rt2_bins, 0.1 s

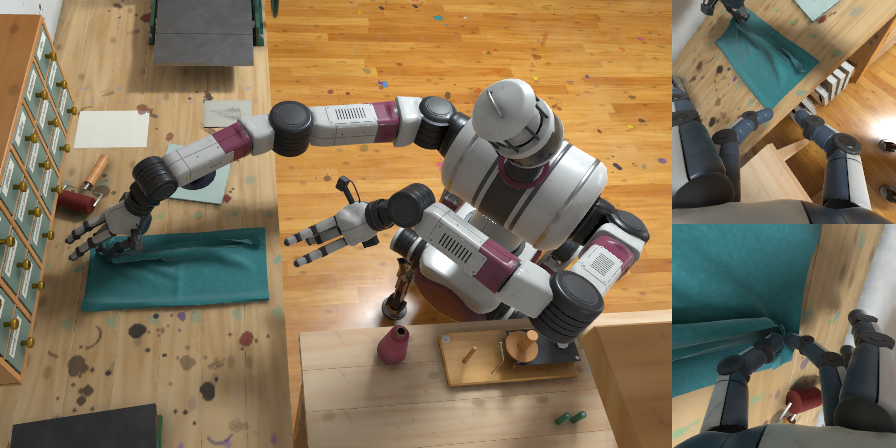R 887 -621 31, 54 -24 -81, 71 -40 59, 0, tips 0 -10 144, 23 78 145, 0 7 145, -23 77 145. L 614 -250 172, 33 -62 -71, -91 -2 -40, 24, tips 0 22 145, 23 -101 130, 0 -20 147, -23 -100 131. Camera 1161 106 1189, -48 -28 -83, -62 78 10

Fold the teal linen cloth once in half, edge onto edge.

0 128 128 128 128 128 128 254 128 126 129 128 132 126 128 131 129 128 132 126 128 128 128 128 128 128 206 128 128 128 128 128 128 128 128 128 128 128 128
